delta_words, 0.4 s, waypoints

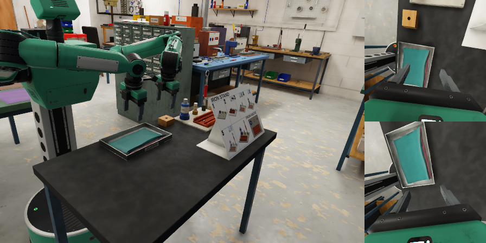R -184 368 907, -9 98 19, 75 19 -63, 80. L -60 366 1061, -9 98 20, 75 20 -63, 80. Base. Camera 1404, 2 40 92, 100 -6 0

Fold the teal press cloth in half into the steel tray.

R right 1 up 3 tipaway 0 L right 1 up 3 near 1 tipaway 0 B500500500
